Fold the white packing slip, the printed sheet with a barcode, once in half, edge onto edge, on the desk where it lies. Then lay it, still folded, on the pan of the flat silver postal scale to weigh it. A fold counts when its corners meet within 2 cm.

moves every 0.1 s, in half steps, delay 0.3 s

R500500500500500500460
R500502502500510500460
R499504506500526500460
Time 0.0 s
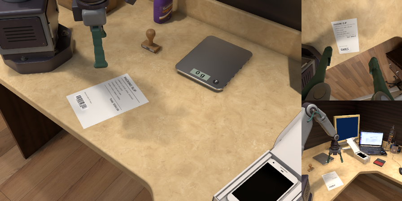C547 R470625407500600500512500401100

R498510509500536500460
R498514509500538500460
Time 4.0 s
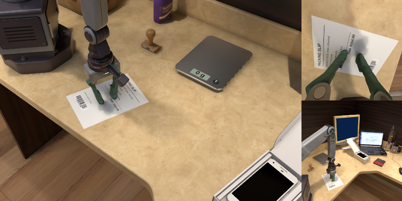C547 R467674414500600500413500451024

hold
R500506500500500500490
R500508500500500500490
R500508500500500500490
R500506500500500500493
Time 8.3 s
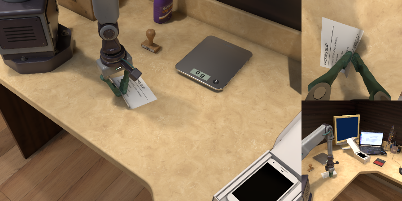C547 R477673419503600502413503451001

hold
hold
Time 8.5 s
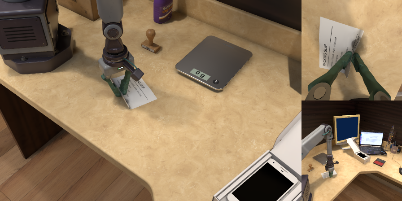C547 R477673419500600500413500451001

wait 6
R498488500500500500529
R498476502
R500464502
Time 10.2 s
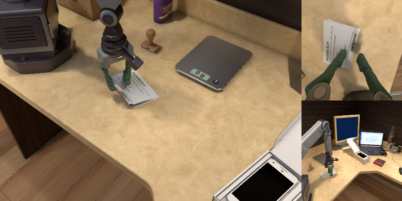C547 R477665419500600499413499451030

R500510498498496500500
R500518498498494500500
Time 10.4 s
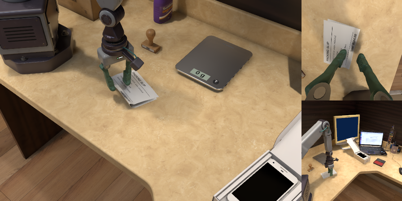C547 R477665419500600499413499451030

R500522498500492500500
R500518500500494500500
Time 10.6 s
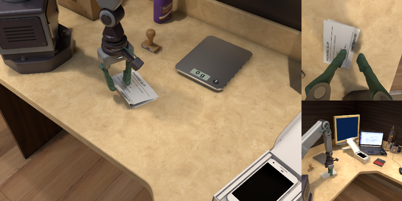C547 R477667419500600499414499449030

R500512498
R500506498
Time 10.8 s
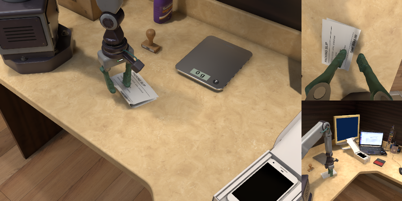C547 R476668419500600499415499447030

hold
hold
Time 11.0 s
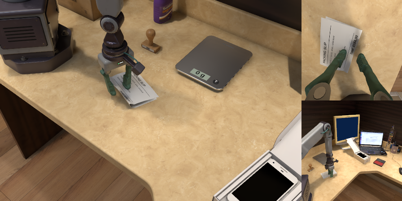C547 R476670419500600500416499446030

R500506500500500500500
R500514498
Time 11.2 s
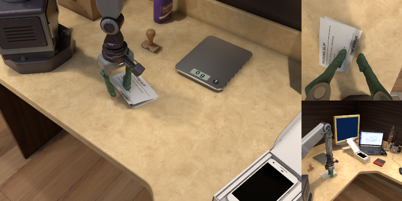C547 R476670419500600500416499446030

hold
R500504500
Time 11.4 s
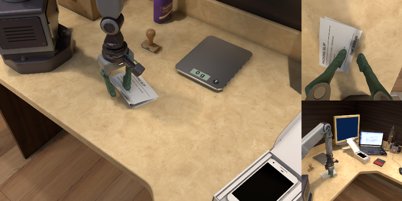C547 R476671419500600500416499446030

R500500500500500498500
hold
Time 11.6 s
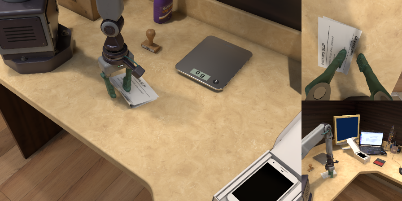C547 R476672419499600500416500446030

hold
R500502500500500500470
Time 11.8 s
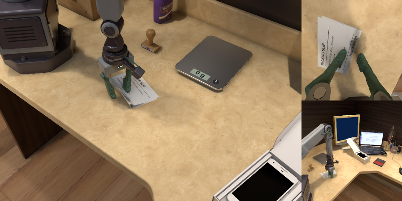C547 R476672419500600500416500446030

hold
R500502500
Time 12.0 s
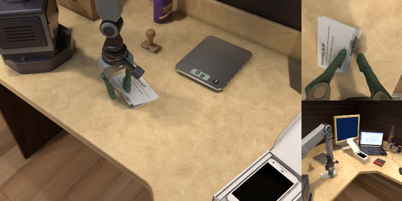C547 R476672419500600500416500446030

R500502500
hold
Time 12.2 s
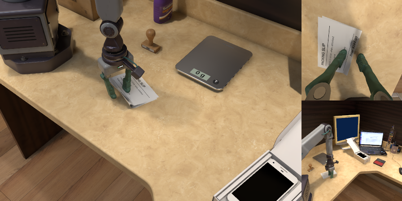C547 R476672419500600500416500446006

R502496502
R505476503
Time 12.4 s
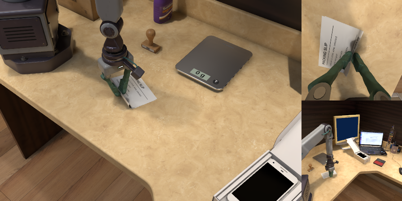C547 R476672419500600500416500446001

R507456505
R516440507504498499500
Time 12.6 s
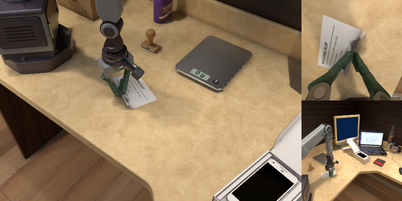C547 R477672419500600500416500446001

R532424516507496496500
R555408527510492492500
